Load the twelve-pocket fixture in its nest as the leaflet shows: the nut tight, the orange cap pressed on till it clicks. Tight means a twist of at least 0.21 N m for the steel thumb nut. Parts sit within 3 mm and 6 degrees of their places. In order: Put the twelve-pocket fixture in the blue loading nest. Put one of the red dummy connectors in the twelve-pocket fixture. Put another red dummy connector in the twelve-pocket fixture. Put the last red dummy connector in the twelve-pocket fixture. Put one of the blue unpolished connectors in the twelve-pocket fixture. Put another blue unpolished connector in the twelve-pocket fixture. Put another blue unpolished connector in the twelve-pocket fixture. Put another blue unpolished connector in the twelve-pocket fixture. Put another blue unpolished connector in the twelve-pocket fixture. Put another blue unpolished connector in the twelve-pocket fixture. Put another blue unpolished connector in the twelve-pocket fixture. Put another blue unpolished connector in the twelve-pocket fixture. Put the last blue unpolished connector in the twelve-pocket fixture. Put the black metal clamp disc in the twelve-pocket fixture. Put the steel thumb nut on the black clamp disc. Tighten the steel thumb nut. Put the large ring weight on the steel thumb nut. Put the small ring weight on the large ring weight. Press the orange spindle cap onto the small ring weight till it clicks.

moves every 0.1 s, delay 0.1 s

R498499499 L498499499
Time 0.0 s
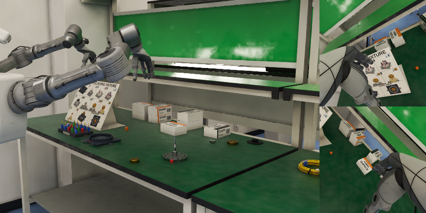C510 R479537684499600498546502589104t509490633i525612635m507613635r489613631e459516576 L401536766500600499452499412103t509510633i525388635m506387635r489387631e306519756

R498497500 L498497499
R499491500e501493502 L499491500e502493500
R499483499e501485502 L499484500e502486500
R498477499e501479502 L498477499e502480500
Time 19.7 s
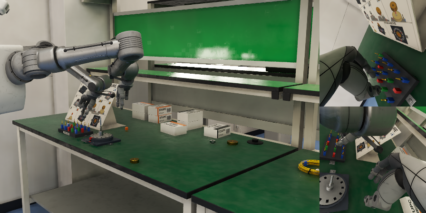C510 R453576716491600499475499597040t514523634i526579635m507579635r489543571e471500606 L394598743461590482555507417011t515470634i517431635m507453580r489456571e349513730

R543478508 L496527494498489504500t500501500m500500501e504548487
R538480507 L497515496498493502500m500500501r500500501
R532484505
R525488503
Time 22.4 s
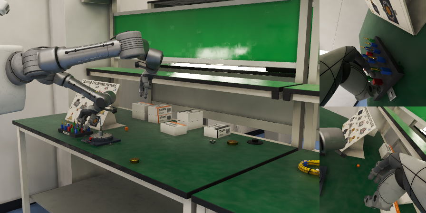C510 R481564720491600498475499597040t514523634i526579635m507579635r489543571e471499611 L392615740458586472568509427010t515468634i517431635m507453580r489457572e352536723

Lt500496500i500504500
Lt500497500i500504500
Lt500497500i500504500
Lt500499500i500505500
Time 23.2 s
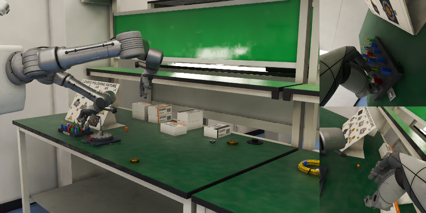C510 R481564720491600498475499597040t514523634i526579635m507579635r489543571e471499611 L393615740458586472568509427001t516463634i518439635m507453580r489457571e352536723

Lt506459478i501537476m500500497r500500497
Lt506459478i506537477m500500497r500500497
Lt506459477m500500497r500500497
Lt506459477m500500497r500499497
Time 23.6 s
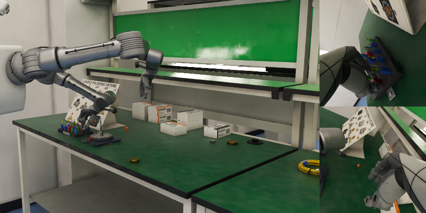C510 R481564720491600498475499597040t514523634i526579635m507579635r489543571e471500611 L393615740458586472568509427000t517462634i518440635m507453575r489457566e352536723

Lt506459478m500500497r500499497
L497496500t506460478m500500497r500499497
L497493499t506459478m500500497
L498490499t506459478m500499497r500499498
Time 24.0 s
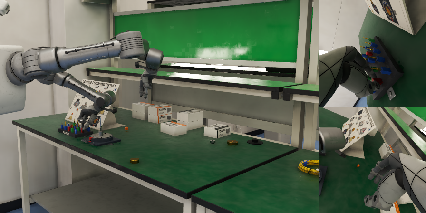C510 R481564720491600498475499597040t514523634i526579635m507579635r489543571e471499611 L393615740458586472567508427000t517462634i518440635m507453571r489456563e351535724

L498489499t507459478
L497489498t507459478r500498499
L496489495500501500500t507459478
L496490491500504500500t507459478
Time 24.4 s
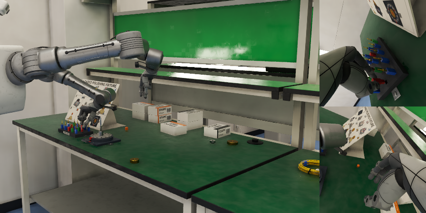C510 R480564720491600498475499597040t514523634i526579635m507579635r489543571e471499611 L393611740458586472568509427000t517461634i518440635m507452568r489454561e351532725

L496491488500508500500t507459478
L498492485500514500500t507459478
L499492483500517500500t507459478
L501492480500519500500t507459478
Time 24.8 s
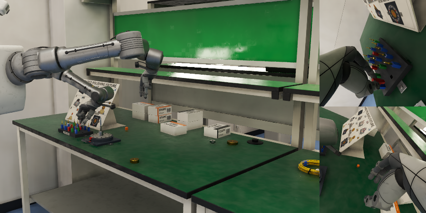C510 R481564720491600498475499597040t514523634i526579635m507579635r489543571e471499611 L392607735456587477558509419000t517461634i518440635m507452568r489453560e349527728

L502493479499519500500t507459478e505486495
L503493477499519500500t507459478e507489493
L504494476500519500500t507459478e507493492
L506495476500519500500t507459478e508494490
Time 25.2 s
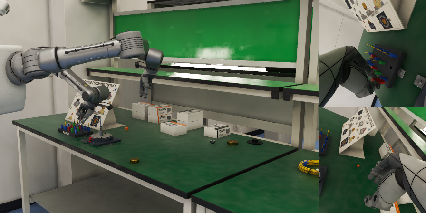C510 R481564720491600498475499597040t514523634i526579635m507579635r489543571e471499611 L393605727451587490533508406000t517461634i518440635m507452568r489453560e350521728

L507495478500518500500t507459478i508537478e507493490
L509495479499518500500t507459478e505497492
L510495478499519500500t507459478e504507494
L510496478500519500500t507459478e505508493
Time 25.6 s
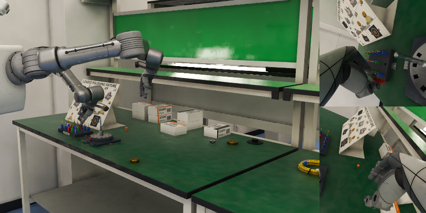C510 R481563720491600498475499597040t514523634i526579635m507579635r489543571e471499611 L397603719450586504506508401000t517461634i518439635m507452568r489453560e353518724

Re500501503 L511497480500519499500t507459478e506500491
L512498481500519499500t507459478
L513499482500519500500t507459478
L513501483500519500500t507459478
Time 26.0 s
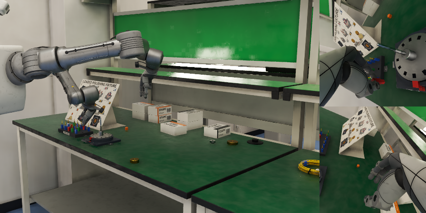C510 R481563720491600498475499597040t514523634i526579635m507579635r489543571e471499611 L402601711453587518478508403000t517461634i517439635m507452568r489453560e355519721

L513501486500519499500t507459478e501510498
L512501488499519499500t507459478e500511501
R498499500 L511502490499519499500t507459478e498511503
L510502492500519499500t507459478e496510505
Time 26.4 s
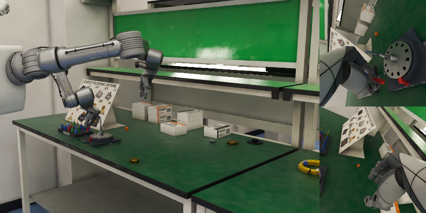C510 R481564720491600498475499597040t514523634i526579635m507579635r489543571e471500611 L409602705460586530452508413000t517461634i517439635m507452568r489453560e356520719

L508503494500518500500t507460478e494514507
L506504496500515500500t507460478e493517508
L505504498500512499500t507459478e495512506
L503505499500507499500t507460478e497509503
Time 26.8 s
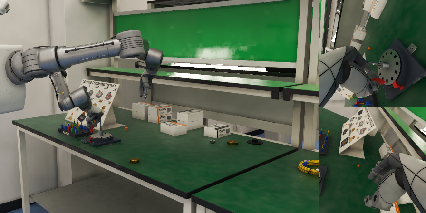C510 R480564720491600498475499597040t514523634i526579635m507579635r489543571e471499612 L413603703468586539433508426000t517461634i517439635m507452568r489453560e354525722

L502504500t507460478e498511501
L501502500t507460478
Lt507460478
Lt507460478
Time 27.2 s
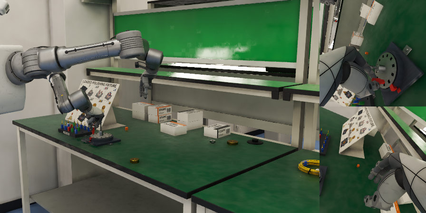C510 R481564720491600498475499597040t514523634i526579635m507579635r489543571e471499611 L416605703471586542427508433000t517461634i517439635m507452568r489453560e353529723

Lt507460478
L498500500499500500500t507460478
L499504500497501500500t507460478
L499507500495502500500t507460478
L499506500496501500500t507460478
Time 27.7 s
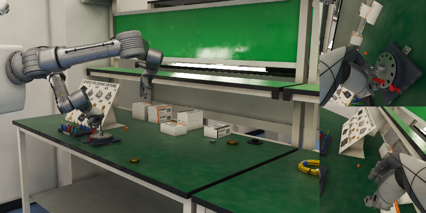C510 R481564720491600498475499597040t514523634i526579635m507579635r489543571e471499611 L416606703472587540426507433000t517461633i517439635m507452568r489453560e353529723

L499504499t507460478
L499503499t507460478
L499503499t507460478
L498503499t507460478
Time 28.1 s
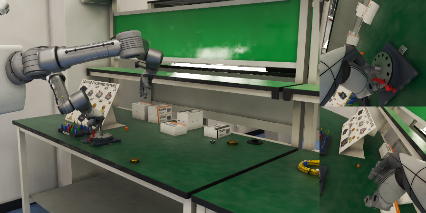C510 R480564720491600498475499597040t514523634i526579635m507579635r489543571e471499611 L416609703472588537426504433000t517461633i517439635m507452568r489453560e352531724

L498503499t507460478e498510500
Lt507460478e497511501
Lt507460478
L498500500t507460478
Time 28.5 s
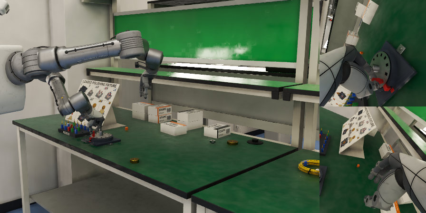C510 R481564720491600498475499597040t514523634i526579635m507579635r489543571e471499611 L416610702472588537426505433000t517461633i517439635m507452568r489453560e351533724

Lt507460478
Lt507460478
L499502500t507460478
L499504500t507460478
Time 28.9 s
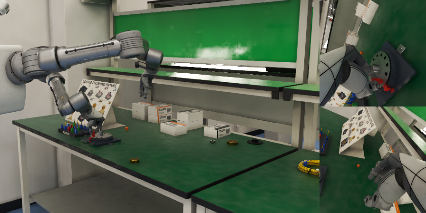C510 R481564720491600498475499597040t514523634i526579635m507579635r489543571e471499611 L416610702472588537426505433000t517461633i517439635m507452568r489453560e351534724

L498504499t507460478
L498502499t505469486i506530485
Lt502489496i502511496
Lt500501500i500500499
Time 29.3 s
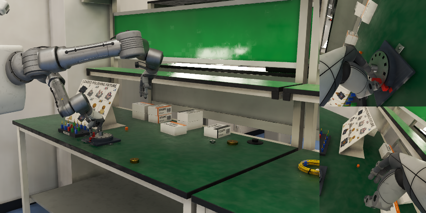C510 R481564720491600498475499597040t514523634i526579635m507579635r489543571e471499611 L416612702472588537426505433000t517461633i517439635m507452568r489453560e351535724

Li500499500
Lt500501500
hold
Lt500502500i500499500
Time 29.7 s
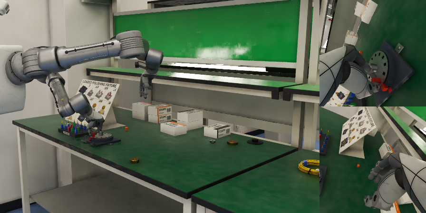C510 R480564720491600498475499597040t514523634i526579635m507579635r489543571e471499611 L416612702472588537426504433003t516463634i517436635m507452568r489453560e351535724

Lt499506500i499495499m500501503r500501503
Li499493499m500500505r500503506
Lt499503500i499495500m500503505r500503507
Li500499501m500501506r500502507
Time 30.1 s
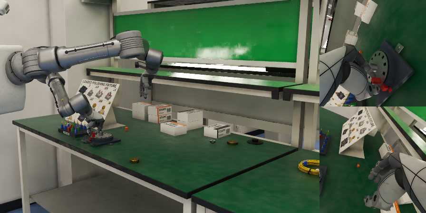C510 R480564720491600498475499597040t514523634i526579635m507579635r489543571e471499611 L416612702472588537426504433009t516468634i517432635m507452571r489455563e351535724

Lm499499504
Li500501500m499499504r500500503
L499495500
L499490500m500500502
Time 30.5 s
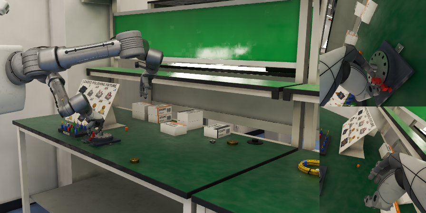C510 R481564720491600498475499597040t514523634i526579635m507579635r489543571e471499611 L416612702472588537426504433011t515469634i517430636m507453577r489457570e351535724

L499485500m500500502
L497482500m500500502
L493481500
L488484501500501501500e495489509
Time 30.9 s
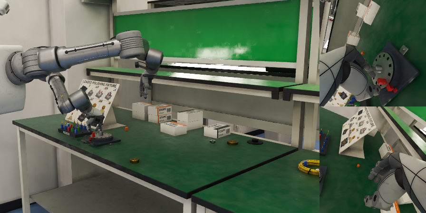C510 R481564720491600498475499597040t514523634i526579635m507579635r489543571e471499611 L416607702472589537426505433010t515469634i517430635m507453579r489457571e351532725

L482488504500504501500e491488514
L477491507500509500500e485487521
L474493511501514500500e479486526
L472494514501517500500e474484529
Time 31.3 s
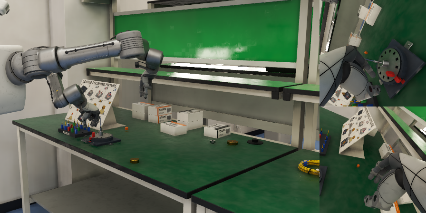C510 R481564720491600498475499597040t514523634i526579635m507579635r489543571e471499611 L409601704475589539421504438010t515469634i517430635m507453580r489457571e347527732

L472495516500518500500e470483530
L472496517500518500500e468484529
L473497517500519500500
L474499518500519500500
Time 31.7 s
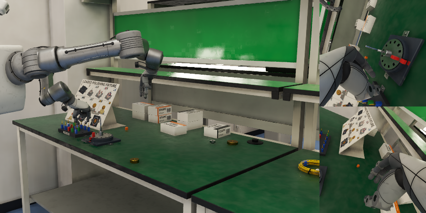C510 R480564720491600498475499597040t514523634i526579635m507579635r489543571e471499611 L399599711486588545408506461010t515469634i517430635m507453580r489457571e335520744

L474499520500518500500
L474499520500518500500e457487523
L475499521500519500500e454486521
L477500523500519500500e450488520
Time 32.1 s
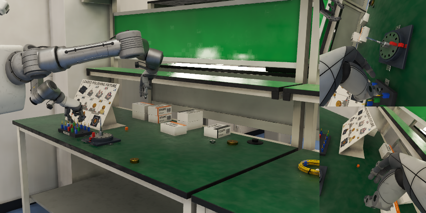C510 R480564720491600498475499597040t514523634i526579635m507579635r489543571e471499611 L389599719499588548401506488010t515469634i517430635m507453580r489457571e318514755

L478501525500519499500e446492518
L479503525500519499500e446494515
L480504526500519499500e446494512
L481505527500519500500
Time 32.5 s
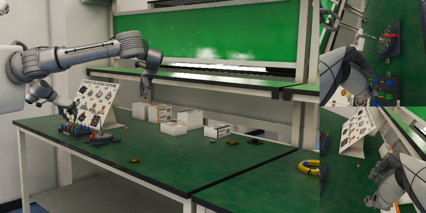C510 R480564720491600498475499597040t514523634i526579635m507579635r489543571e471499611 L381599728514587547402507516010t515469634i517430635m507453580r489457571e296510763

L483506527499519500500
L485507525499519499500
L488510523499519499500
L491511521500519499500
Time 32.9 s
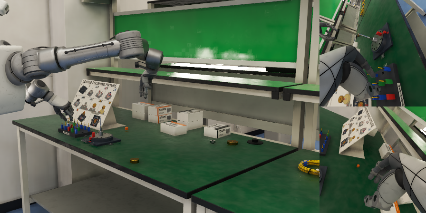C510 R480564720491600498475499597040t514523634i526579635m507579635r489543571e471499611 L374602739527587541410507543010t515469634i517430635m507453580r489457571e275510765

L495512518500519500500
L497512514500518500500
L498511509499515499500
L499510505499511499500
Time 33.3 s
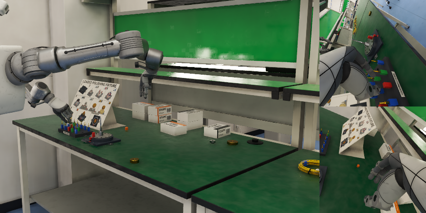C510 R480564720491600498475499597040t514523634i526579635m507579635r489543571e471499611 L372607745537587533425507566010t515469634i517430635m507453580r489457571e264519765

L499505503500506500500
L499501501500502500500
hold
hold
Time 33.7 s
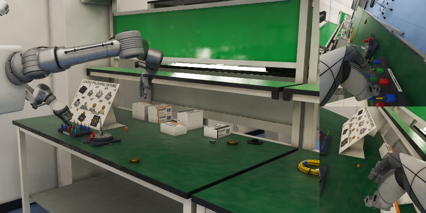C510 R480564720491600498475499597040t514523634i526579635m507579635r489543571e471499611 L372609747541587528432508573010t515469634i517430635m507453580r489457571e262524765

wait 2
L500499499
hold
L500500499
hold
